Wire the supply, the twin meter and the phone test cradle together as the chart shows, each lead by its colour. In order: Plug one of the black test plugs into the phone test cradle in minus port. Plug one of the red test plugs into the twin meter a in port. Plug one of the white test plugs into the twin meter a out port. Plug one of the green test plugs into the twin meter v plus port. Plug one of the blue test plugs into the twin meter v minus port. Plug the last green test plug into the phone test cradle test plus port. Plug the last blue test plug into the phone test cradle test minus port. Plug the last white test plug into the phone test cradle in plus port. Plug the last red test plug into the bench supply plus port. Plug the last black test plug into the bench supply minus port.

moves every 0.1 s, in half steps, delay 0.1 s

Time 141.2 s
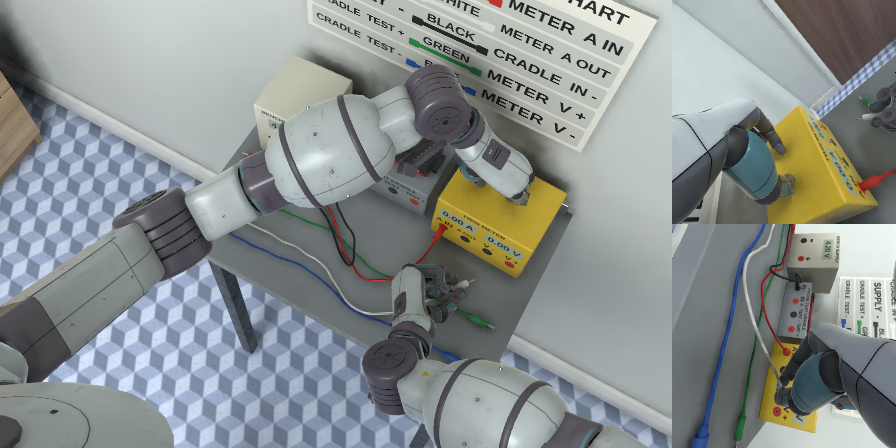C565 R551807361575553540455495589000t521546653i524572656m509556579e601716256 L568785396514596523412501548019t521468652i522412654m509446591e438762364

R506506518500474500500
R506506520500476500500
R506506520500476502500
R506504518500476502500
R506506518500478502500
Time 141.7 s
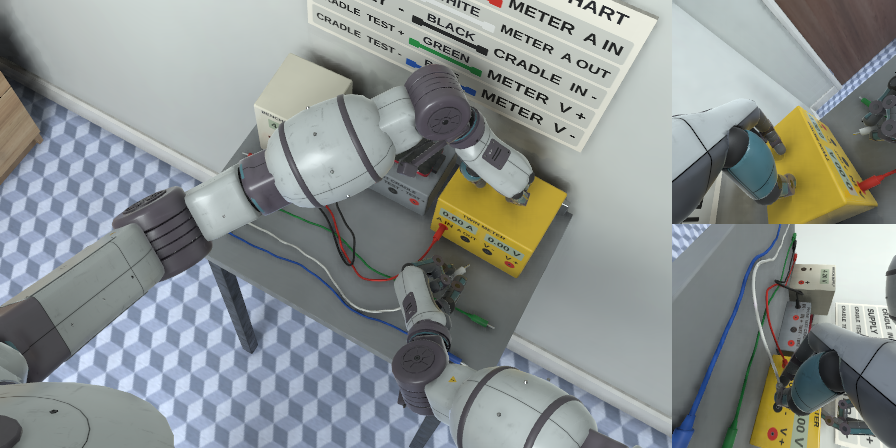C565 R551807366564553556436495577000t521546653i524572656m509556579e603713250 L568785396514596523412501548019t521468652i522412654m509446591e438762364

R504508518498480502500
R506506518498482502500e503488494
R506506518500482500500t502507498
R506506518500482500500t502505498i501495498m500500501
R506506516500482502500m500499503
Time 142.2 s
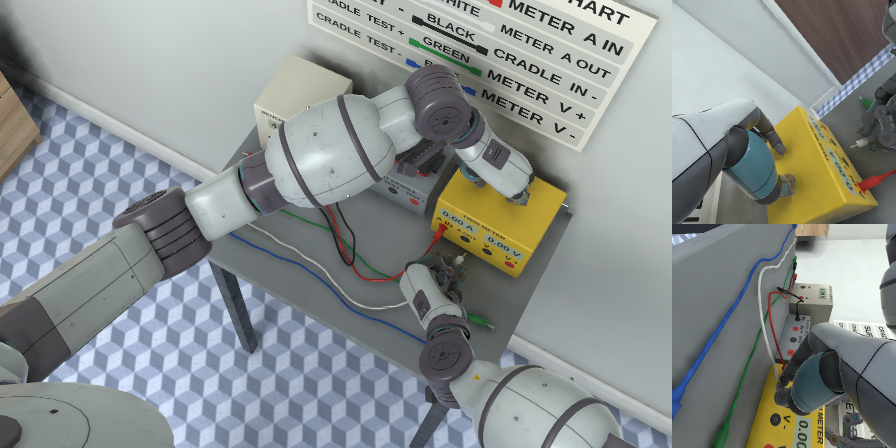C565 R552808371553553566424495565000t521546653i524572656m509556579e604711248 L568785396514596523412501548019t521468652i522412654m509446591e438762364

R506504516500484502500t501505499i501496499m500499504
R505508514500484500500m500499504
R503508514500486500500t500504499
hold
hold
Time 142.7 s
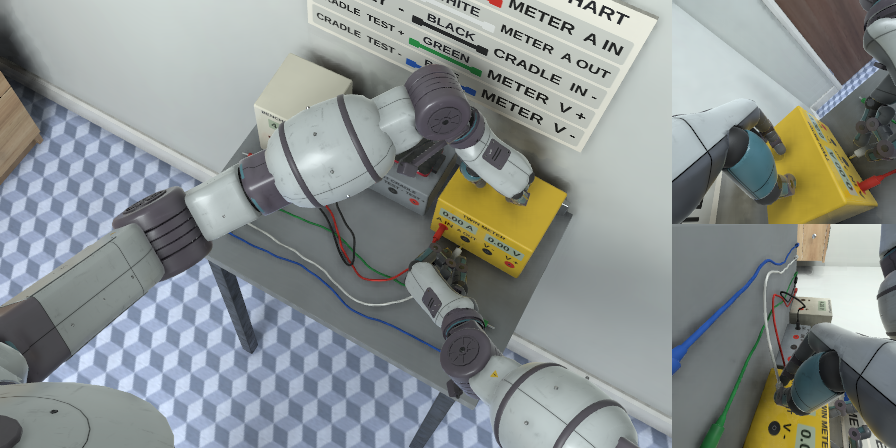C565 R552809374544553573416495554000t521546653i524572656m509554584e604713246 L568785396514596523412501548019t521468652i522412654m509446591e438762364

hold
R502502502498498500500
R504502504
R507502505498498502500
R507502505498498502500
